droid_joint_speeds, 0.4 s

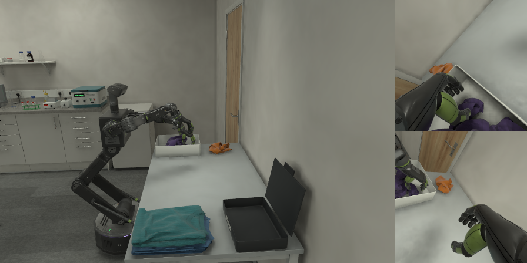R joints 122 53 -105 85 106 -65 4, 560 -263 281, 0 0 -100, 88 47 0, 48, tips 15 15 124, 21 79 125, 4 79 125, -13 79 121, -28 81 109. L joints 78 23 -77 87 51 -72 49, 584 35 82, -1 0 -100, -96 28 1, 44, tips 15 -17 124, 21 -76 125, 4 -77 125, -13 -77 121, -28 -79 109. Torso joints 348. Base. Camera 567 -2077 852, 4 95 -30, 100 -5 -2

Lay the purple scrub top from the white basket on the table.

[-0.01, 0.00, 0.01, -0.04, 0.02, -0.01, -0.06, 0.50, 0.000, 0.000, 0.000, 0.000, 0.000, 0.000, 0.000, 0.000, 0.000, 0.000, 0.000, 0.000, 0.000, 0.000, 0.000, -0.03, 0.00, -0.01, 0.00, -0.03, 0.02, 0.01, 0.54, 0.000, 0.000, 0.000, 0.000, 0.000, 0.000, 0.000, 0.000, 0.000, 0.000, 0.000, 0.000, 0.000, 0.000, 0.000, 0.000, 0.000, 0.000, 0.000]
